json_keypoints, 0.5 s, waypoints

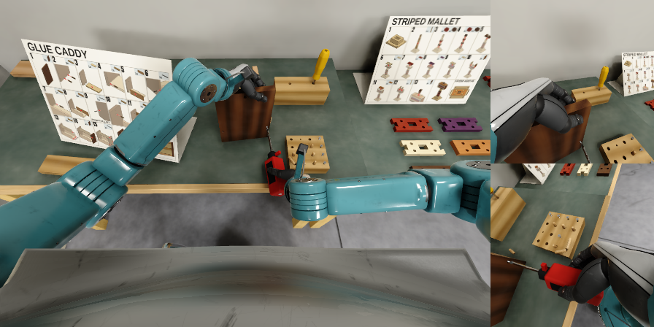R 376 -95 860, 59 54 -59, 9 -78 -62, 36, tips 15 20 124, 20 70 125, 4 71 125. L 543 -47 989, 1 -68 -74, -100 -4 2, 11, tips 17 -35 124, 21 -62 125, 4 -61 125. Base. Head 0 62. Camera 111 1 1409, 47 0 -88, 0 -100 0
{"right": {"points": [304.6, -160.1, 931.5, 373.3, -73.0, 877.7, 378.2, -116.4, 842.8], "thumb": [14.8, 19.9, 124.4], "index": [19.8, 70.2, 125.4], "middle": [3.9, 71.3, 125.3]}, "left": {"points": [541.9, 34.5, 1077.2, 528.0, -47.2, 989.0, 559.0, -46.0, 988.4], "thumb": [17.0, -35.4, 123.6], "index": [20.5, -61.6, 124.7], "middle": [3.8, -61.3, 125.1]}, "base": [0.0, 0.0, 0.000], "head": [-0.001, 1.081]}

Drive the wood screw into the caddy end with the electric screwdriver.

{"right": {"points": [309.9, -180.3, 907.8, 377.7, -83.9, 877.6, 380.2, -104.9, 843.0], "thumb": [20.5, 53.9, 113.4], "index": [19.6, 46.8, 118.1], "middle": [5.0, 58.7, 121.4]}, "left": {"points": [541.3, 32.6, 1066.3, 530.6, -47.7, 977.2, 550.6, -46.9, 976.4], "thumb": [21.1, -78.4, 97.6], "index": [19.8, -31.9, 109.6], "middle": [5.2, -43.9, 116.8]}, "base": [0.0, 0.1, 0.000]}
